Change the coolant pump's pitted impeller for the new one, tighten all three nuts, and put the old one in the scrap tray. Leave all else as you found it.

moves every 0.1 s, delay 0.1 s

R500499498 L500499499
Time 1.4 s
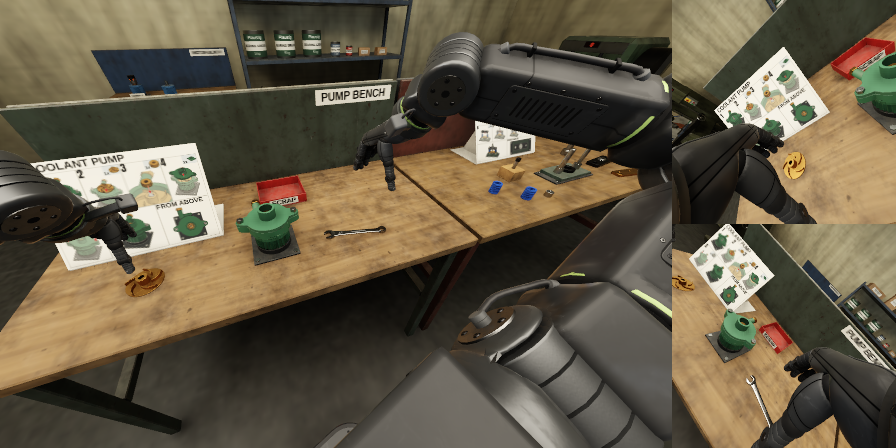C541 R519554349500600500444500583081t513490603i518589604m503589605r489590602l476588586e601524299 L407574317500600500556500417081t513510603i518411604m503410605r489410602l476412586e384538231 E465541

R500497498 L500497499
R500490499e499490500 L500490498e500491501
R500481499e499481500 L500481498e500483500
R500472499e499474500 L500472498e500475500
R500469498e499472500 L500470498e500473501
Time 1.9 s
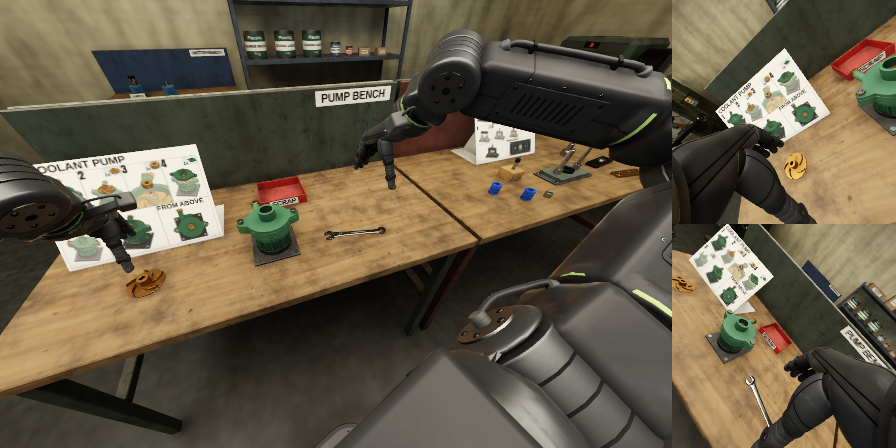C541 R519553349500600500444500583081t513490603i518589604m503589605r489590602l476588586e601524299 L407573317500600500556500417081t513510603i518411604m503410605r489410602l476412586e384537231 E465541

R500469498e499471500 L500470499e500473501
R500471498e499472500 L500471499e500473501
R500474498e500474500 L500474499e500475501
R500481498e501478501 L500480498e499477500
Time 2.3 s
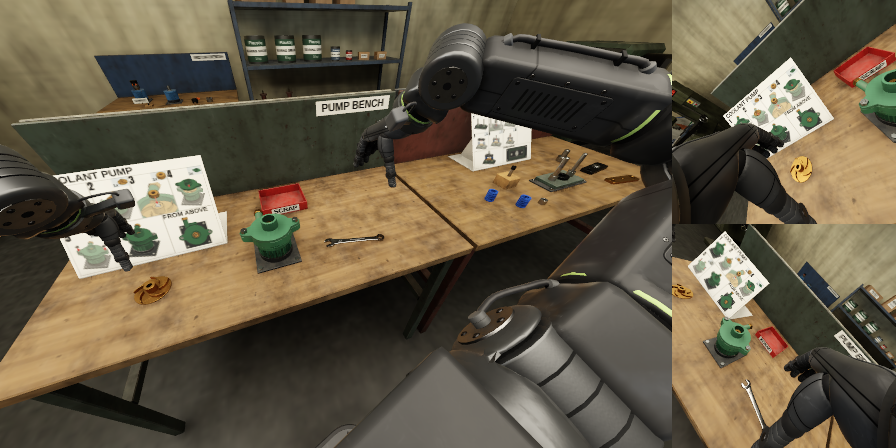C541 R519552349500600500444500583081t513490603i518589604m503589605r489590602l476588586e600523299 L407572317500600500556500417081t513510603i518411604m503410605r489410602l476412586e384537231 E465541

R500489498
hold
L500499499
hold
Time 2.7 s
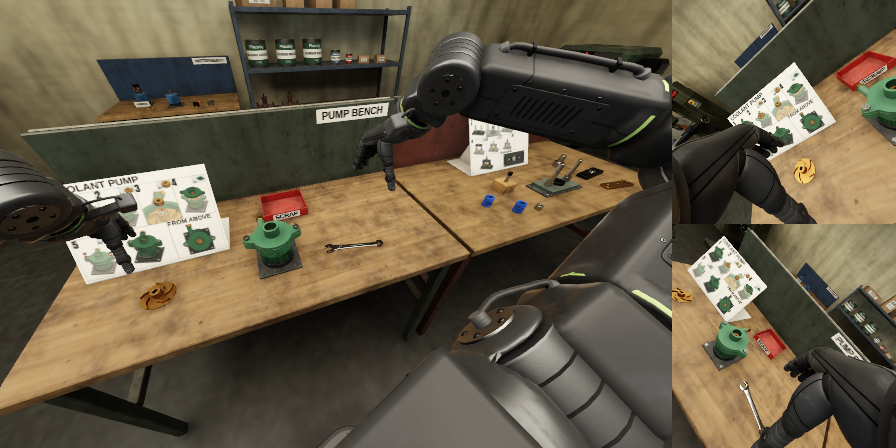C541 R519554349500600500444500583081t513490603i518589604m503589605r489590602l476588586e601524299 L407574317500600500556500417081t513510603i518411604m503410605r489410602l476412586e384538231 E465541

hold
hold
hold
B502500505
B508501518
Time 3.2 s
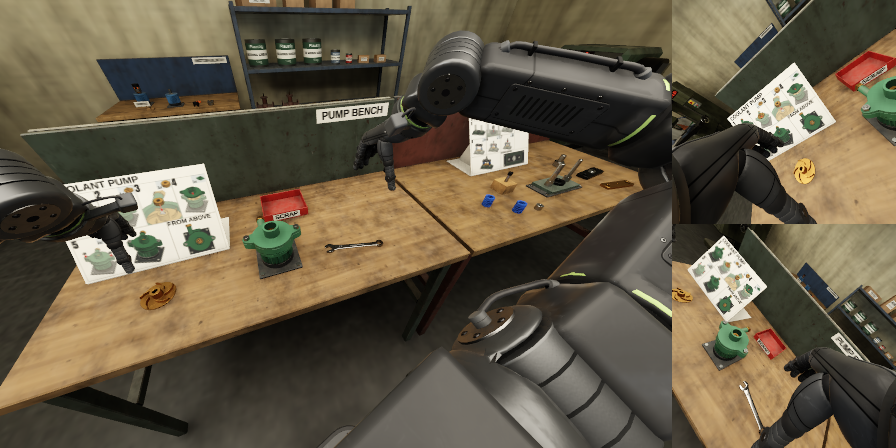C541 R519554349500600500444500583081t513490603i518589604m503589605r489590602l476588586e601524299 L407574317500600500556500417081t513510603i518411604m503410605r489410602l476412586e384538231 E465541

B516502533
B523503547
B527505558
B531506566
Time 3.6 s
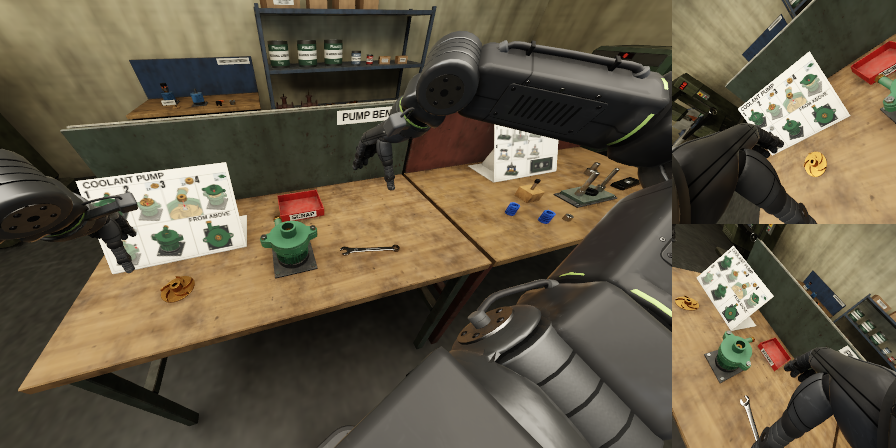C541 R519554349500600500444500583081t513490603i518589604m503589605r489590602l476588586e599524300 L406574318500600500556500417081t513510603i518411604m503410605r489410602l476412586e383538232 E465541

B533506570
B533505571
B531505567
B527505559
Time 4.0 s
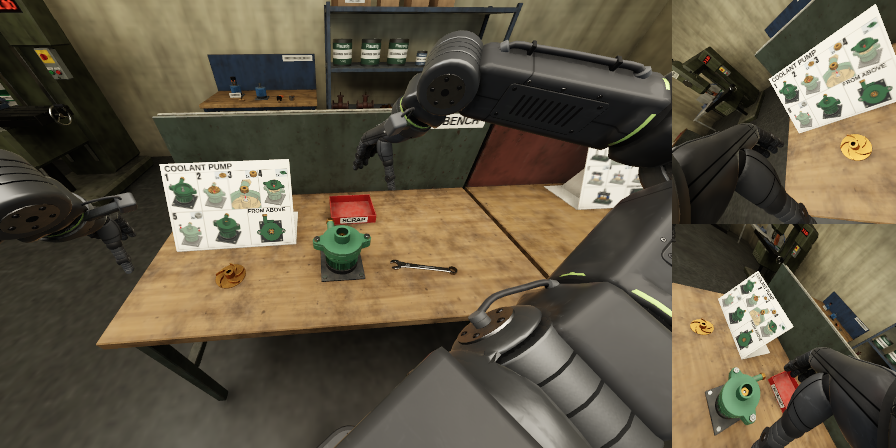C541 R519554348500600500444500583081t513490603i518589604m503589605r489590602l476588586e601524298 L407574317500600500556500417081t513510603i518411604m503410605r489410602l476412586e384538230 E465541

B522504548
B516502534
B509501518
hold
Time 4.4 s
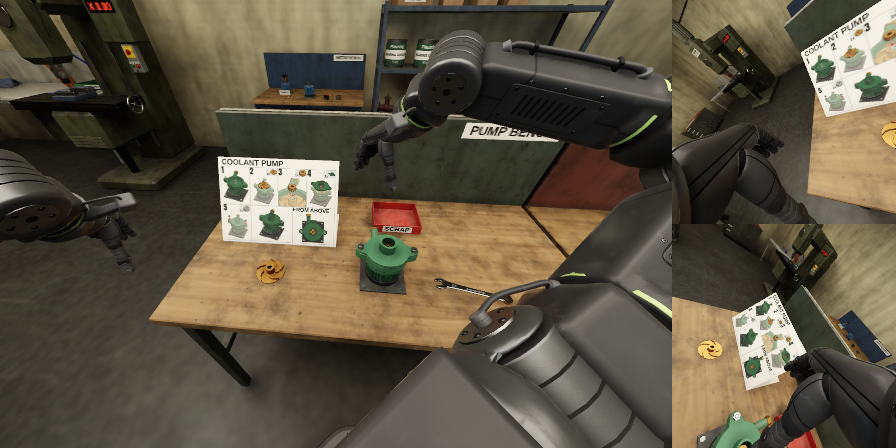C541 R519554348500600500444500583081t513490603i518589604m503589605r489590602l476588586e602524298 L407574317500600500556500417081t513510603i518411604m503410605r489410602l476412586e385537230 E465541

hold
hold
R500500500
hold
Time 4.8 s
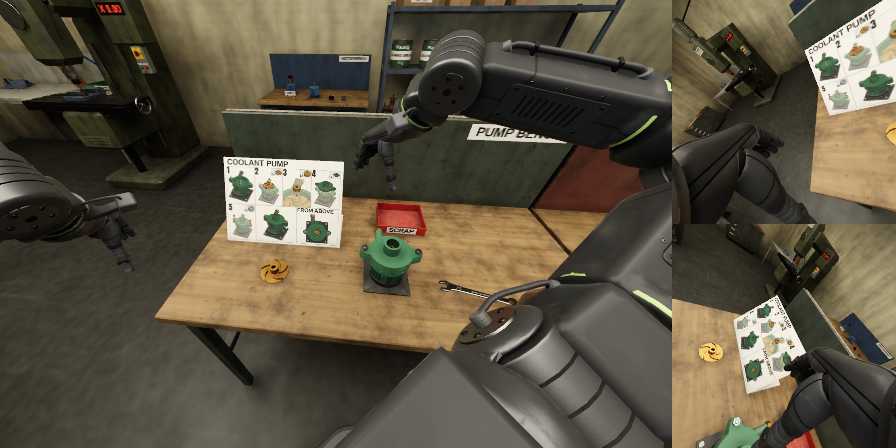C541 R519553348500600500444500583081t513490603i518589604m503589605r489590602l476588586e600524299 L407573317500600500556500417081t513510603i518411604m503410605r489410602l476412586e383538231 E465541

hold
hold
hold
E498501
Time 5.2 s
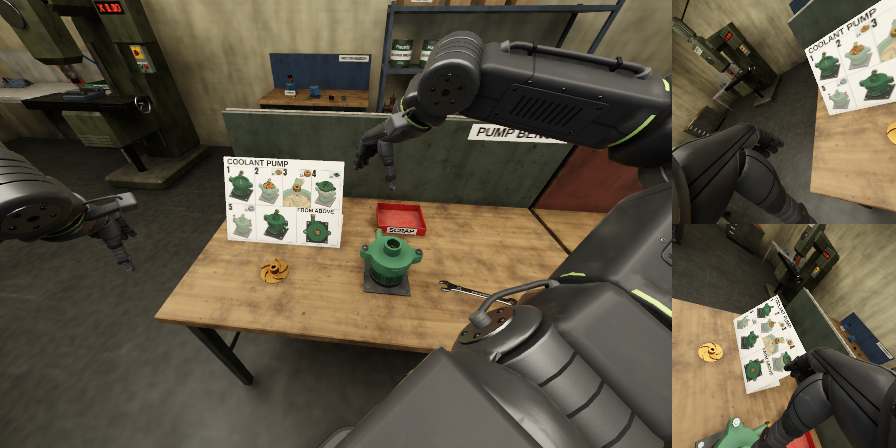C541 R519554349500600500444500583081t513490603i518589604m503589605r489590602l476588586e601524299 L407574317500600500556500417081t513510603i518411604m503410605r489410602l476412586e384538231 E465541

E481506
E455513
E430520
E423523
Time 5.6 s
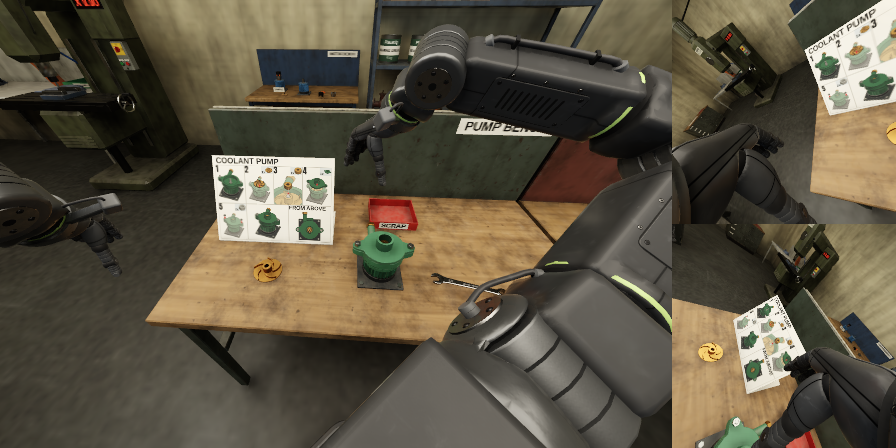C543 R511553350500600500438500579081t513490603i518589604m503589605r489590602l476588586e595523306 L401573311500600500562500421081t513510603i518411604m503410605r489410602l476412586e384537223 E461543

E439518
hold
hold
hold
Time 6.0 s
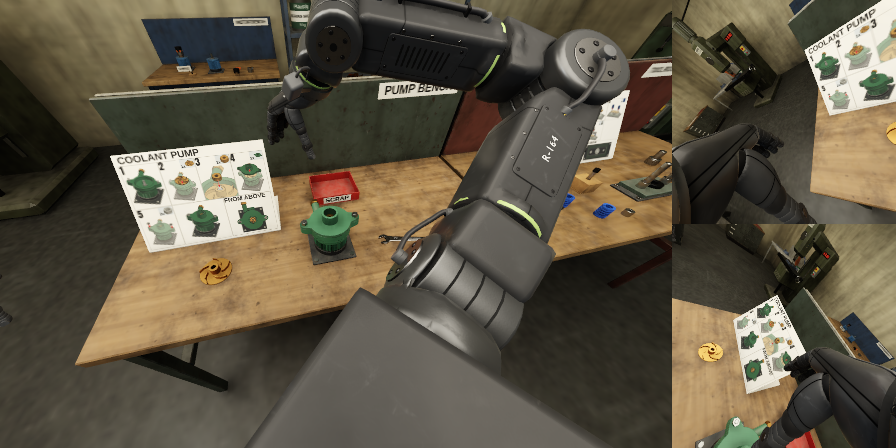C547 R477551350500600500419500559081t513490603i518589604m503589605r489590602l476588586e571522330 L382572282500600500581500441081t513510603i518411604m503410605r489410602l476412586e390535193 E445547

hold
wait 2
R501500499
R505506501e504500497
R510513504501501500500e509502494
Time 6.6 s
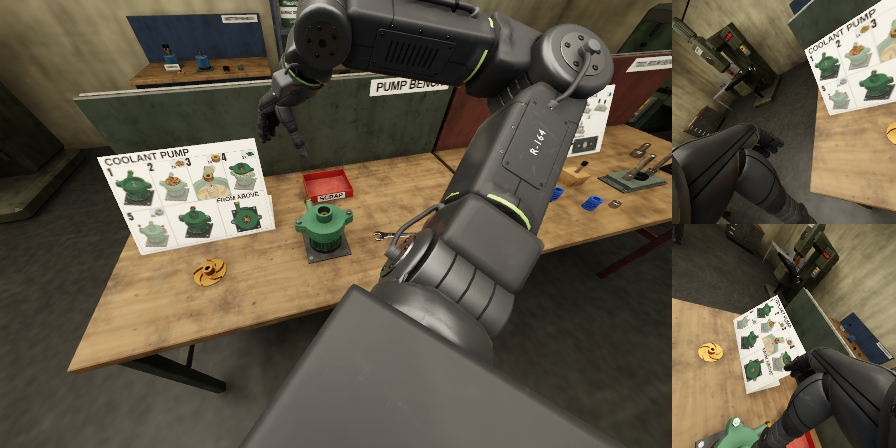C547 R475551349500600500418500557081t513490603i518589604m503589605r489590602l476588586e569522331 L381571280500600500582500442081t513510603i518411604m503410605r489410602l476412586e390535191 E444548

R520525511501503501500e518510490
R528536516501505501500e525510484
R534544520501506502500e527505477
R536549521502506501500
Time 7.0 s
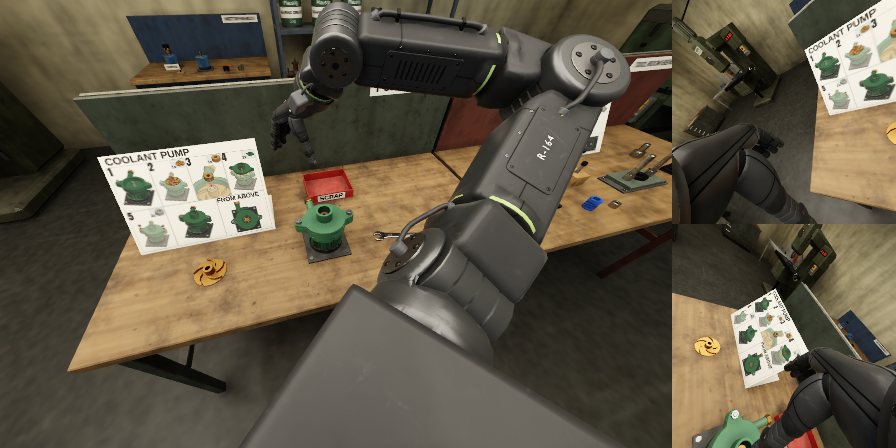C547 R480559353499600500420499560081t513490603i518589604m503589605r489590602l476588586e574524328 L381572280500600500582500442081t513510603i518411604m503410605r489410602l476412586e390535191 E444548

R537550521502506501500
R536550521502506501500
R537550520502506501500
R537551521502506501500
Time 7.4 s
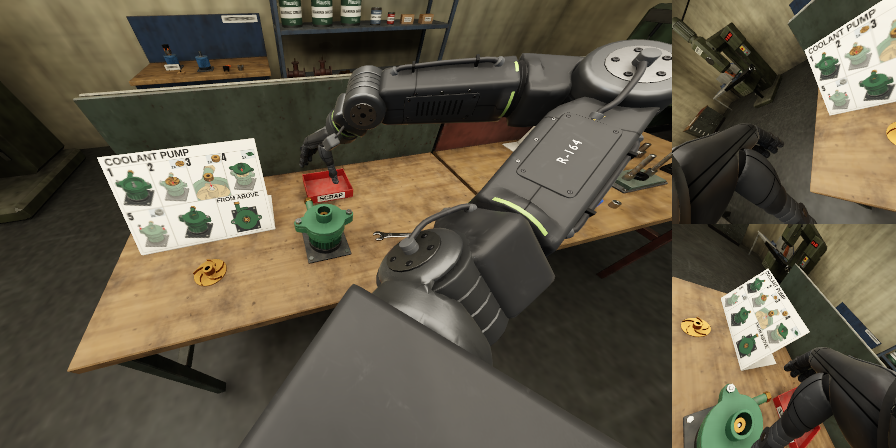C547 R492576361497600502424496565081t513490603i518589604m503590605r489590602l476588586e582523319 L381571280500600500582500442081t513510603i518411604m503410605r489410602l476412586e390535191 E444548

R538550521502505501500
R536548520501505501500
R529539515501504501500
R519528509501503500500
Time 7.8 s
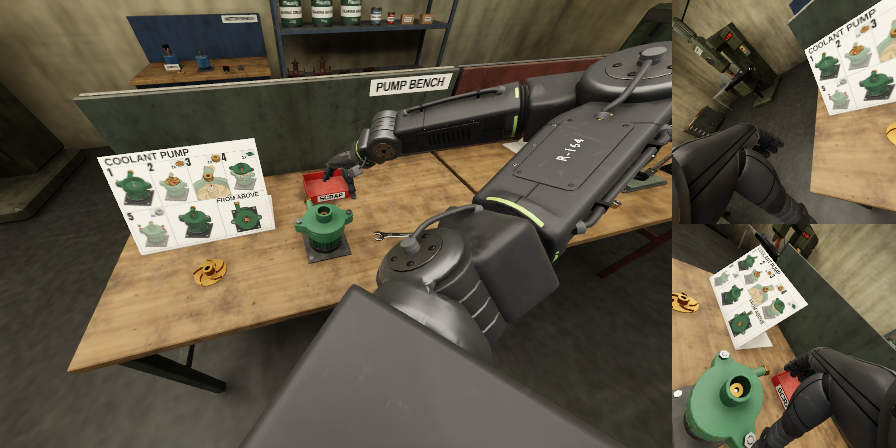C547 R504593368495600504428494569081t513490603i518589604m503590605r489590602l476588586e584523316 L381571280500600500582500442081t513510603i518411604m503410605r489410602l476412586e390535191 E444548

R509516504501502500500
hold
hold
hold
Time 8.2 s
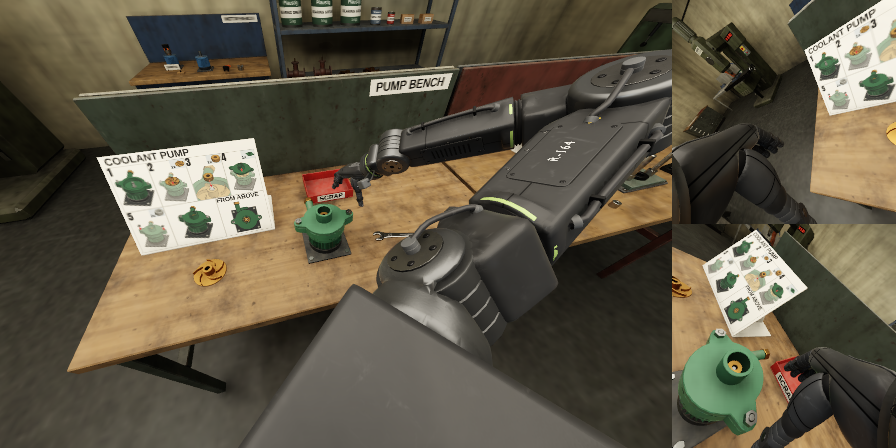C547 R509601371495600505430493571081t513490603i518589604m503590605r489590602l476588586e585525317 L381571280500600500582500442081t513510603i518411604m503410605r489410602l476412586e390535191 E444548

hold
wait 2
R501498497
hold
hold
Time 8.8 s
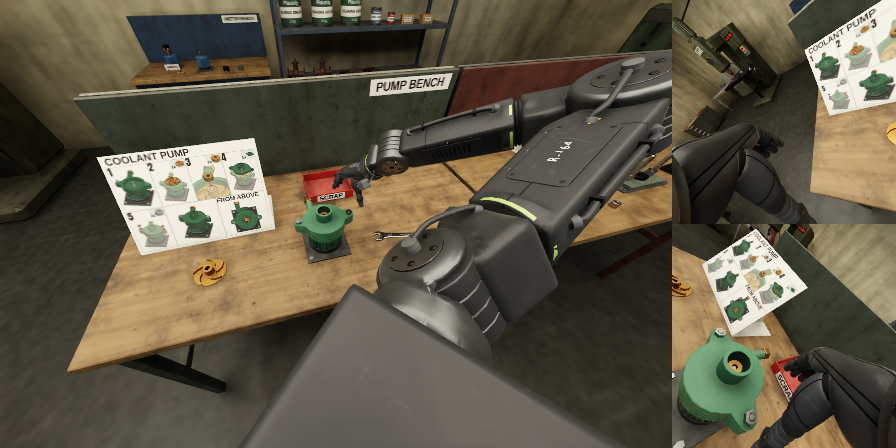C547 R509601371495600505430493572081t513490603i518589604m503590605r489590602l476588586e585525317 L381571280500600500582500442081t513510603i518411604m503410605r489410602l476412586e390535191 E444548

hold
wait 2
Ri499500500m500494500r500499500
Ri498500500m500472495r500483501l501493503
Ri496500500m501453477r501456489l503469505
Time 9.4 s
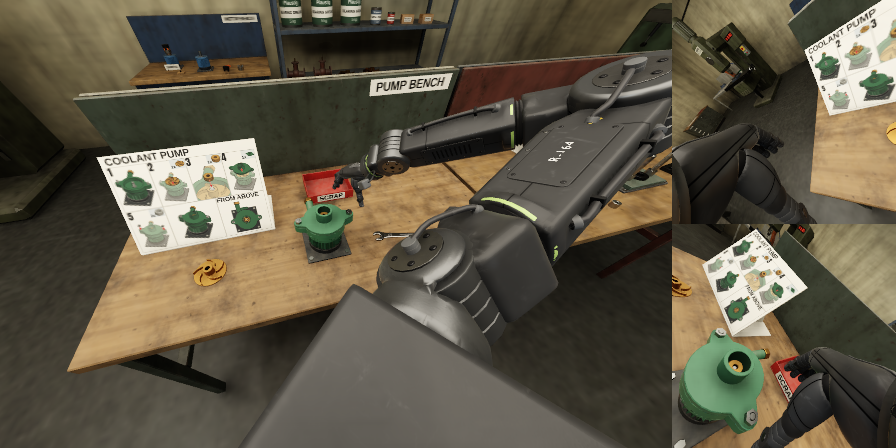C547 R509601371495600505430493572081t513490603i517589604m503580605r489586603l477586587e585524316 L381571280500600500582500442081t513510603i518411604m503410605r489410602l476412586e390535191 E444548

Ri496500500m502456463r502447464l506449489
Rm502476466r502464455l505454464
Rm501492481r501486468l504477460
Rm500498493l501496475
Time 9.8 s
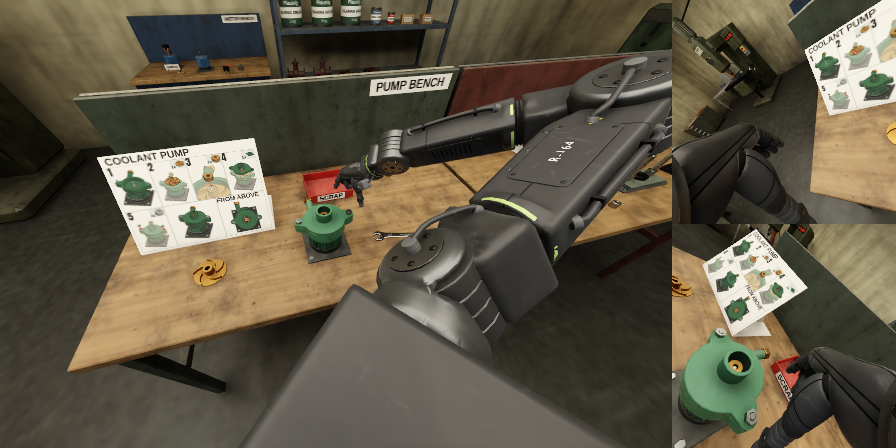C547 R509601371495600505430493572061t513490603i513588604m505537569r491534564l483533566e585524316 L381571280500600500582500442081t513510603i518411604m503410605r489410602l476412586e390535191 E444548

Rm500500495r500500498l500500494
Rt500502501i500497501r500501496l500500498
R501504498t500508501i500492499m500500498
R501509498t500510498i500488493
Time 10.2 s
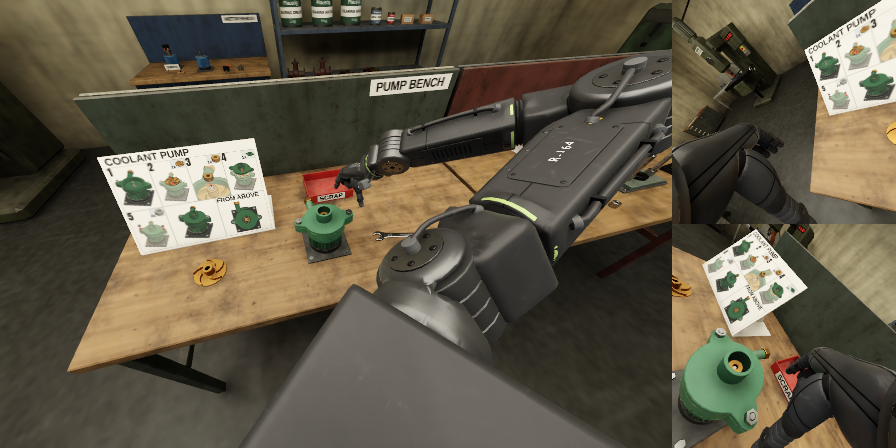C547 R509601371495600505430493572057t513491604i513584605m505537562r491534556l482533551e585525317 L381571280500600500582500442081t513510603i518411604m503410605r489410602l476412586e390535191 E444548

R502513497499501501500t500512494i500488489
R502515497i500490488
R503516497i500490492
R503517497499500501500i501490496
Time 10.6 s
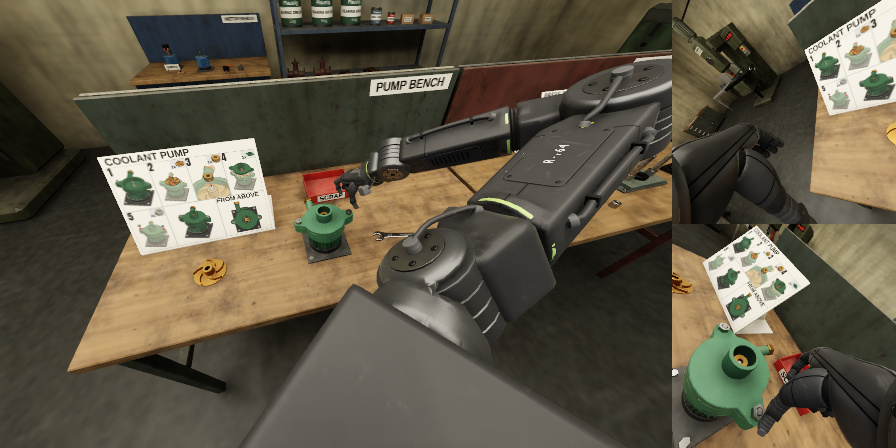C547 R510606370494600504431493572031t514509605i513568592m505536562r491534556l482533550e585527318 L381571280500600500582500442081t513510603i518411604m503410605r489410602l476412586e390535191 E444548

R503518498499500501500t499495490i501491499
R502518498t499500488i501495500
R502518498500501501500t500508491i500496500
R501517498t500511494i500498500
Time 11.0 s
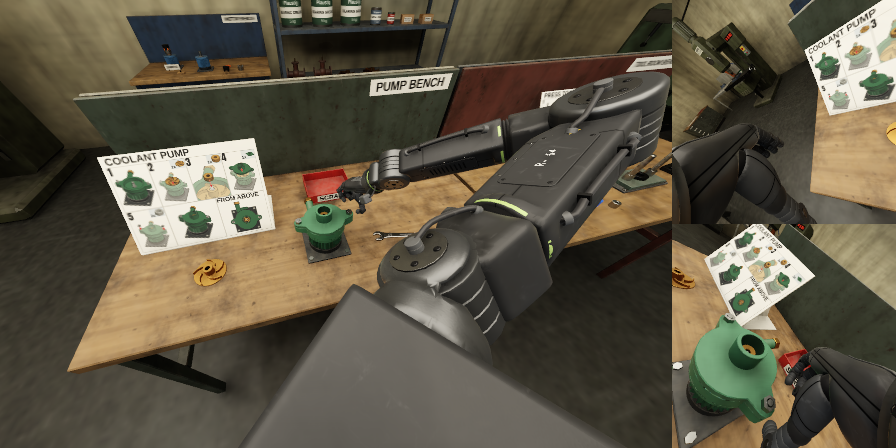C547 R510611370493600503431493572029t513507595i514560591m505536562r491534556l482533550e585530319 L381571280500600500582500442081t513510603i518411604m503410605r489410602l476412586e390535191 E444548

R500516498t501510497
R500514499500500500500t500502499i500497500
R500509499t500502500i500495500
R501504499500499500500t500502500
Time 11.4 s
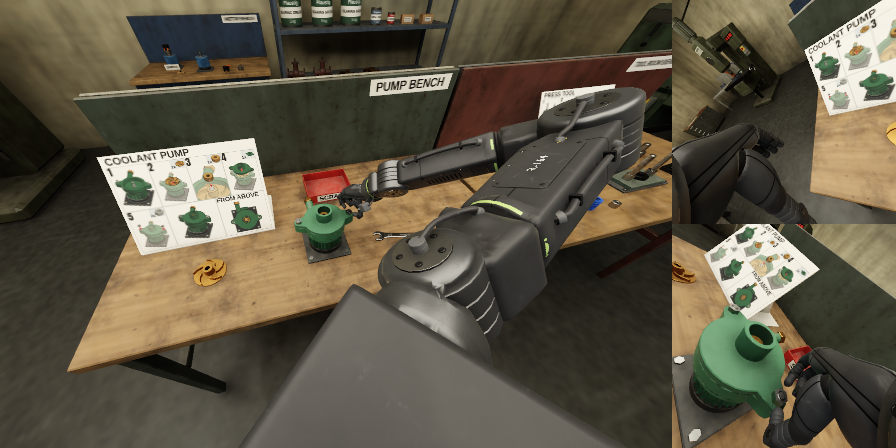C547 R510617370493600503432493573018t514516591i514557591m505536562r491534556l482533550e585534321 L381571280500600500582500442081t513510603i518411604m503410605r489410602l476412586e390535191 E444548

R501500499500498500500t501503500i501495500
Rt501505500i501495500
R500499499t501505500i501495500
R500499499500499500500t501505500i499500500
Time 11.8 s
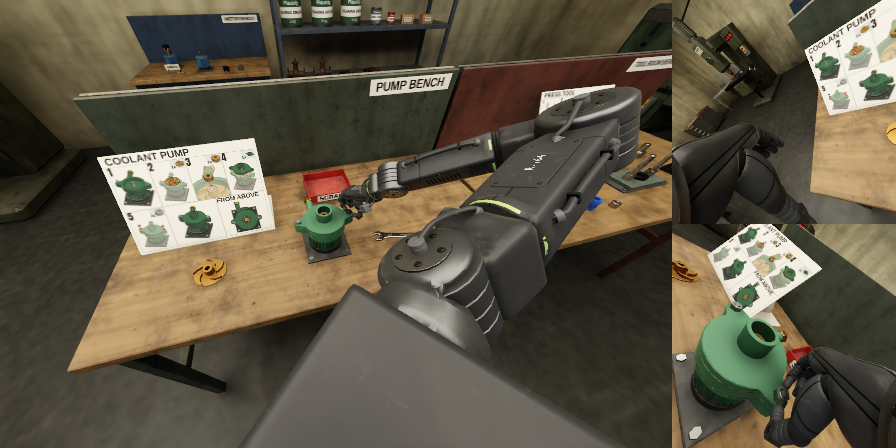C547 R511618370493600503430493571012t514520591i515552592m505536562r491534556l482533550e585534321 L381571280500600500582500442081t513510603i518411604m503410605r489410602l476412586e390535191 E444548

Rt500504500i499501500
Rt500504500
Rt500504500
Rt500501499i501497499
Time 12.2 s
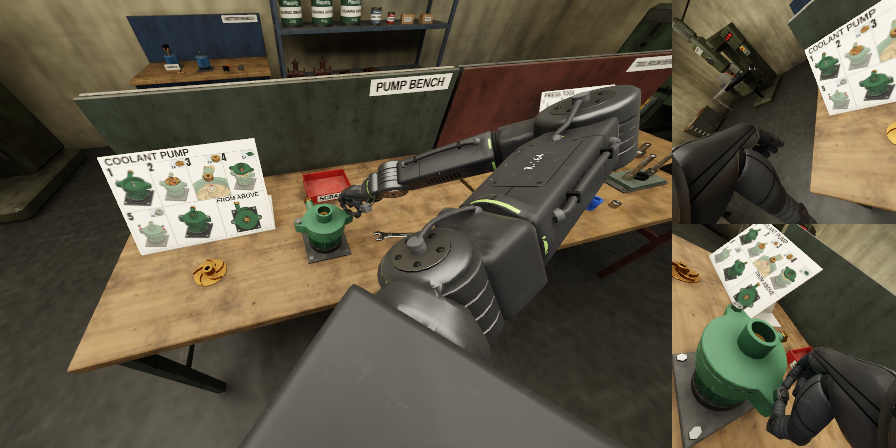C547 R510618370493600503430493571007t515525591i515553592m505536562r491534556l482533550e584534321 L381571280500600500582500442081t513510603i518411604m503410605r489410602l476412586e390535191 E444548

R500499498500497500500t500504497i501493497m500500498r500500498l501500498
R500500498501491499500t501508496i502490495m500500497 L500500499
R500500498501486499500t501509496i502490495r500500497e489485507
R500499498502483499500t501510496i502489495m500500497l501500498
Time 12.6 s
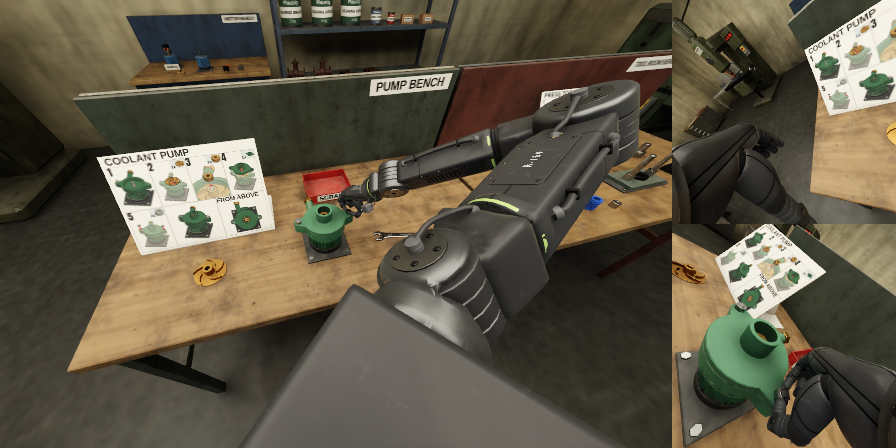C547 R510618370493600502426493567006t515526590i515551592m505536560r491534554l482533549e584533322 L381572280500600500582500442081t513510603i518411604m503410605r489410602l476412586e390535191 E444548

R500498499502482499500r500500498
R500498499502482499500t501509496m500500497r500500498l501500498e452454522
R499499499502482499500i502489494r500500498l500500498e448459522
R498499499503474499500
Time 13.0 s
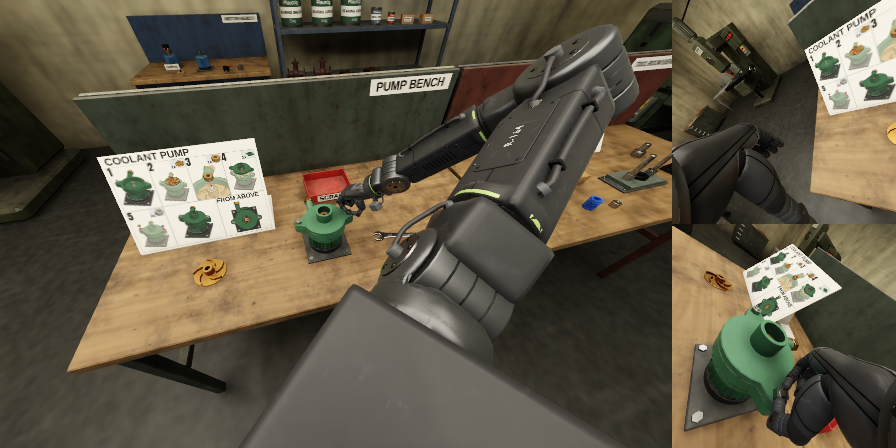C547 R511618370494600503414493550005t516526591i515551592m505536557r492534552l483533547e574522327 L381572280500600500582500442081t513510603i518411604m503410605r489410602l476412586e390535191 E444548

R498499498505459499500m500500498r500500498l500500498
R498500497506446499500e442489525
R498500496506438499500
R499500496505436500500t499511495i502491495m500501498r500501498l500501499
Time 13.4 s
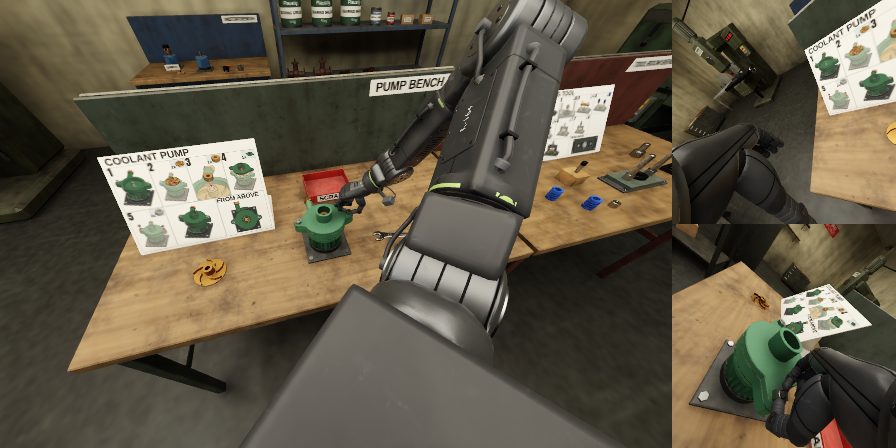C547 R510618370493599507400492505006t516525591i515550592m505536555r492534549l482533545e556513334 L381571280500600500582500442081t513510603i518411604m503410605r489410602l476412586e390535191 E444548

R500500496505435501500
R500500496505435503500e476521518
R500500497505436504500e477521516
R501500497504447504500
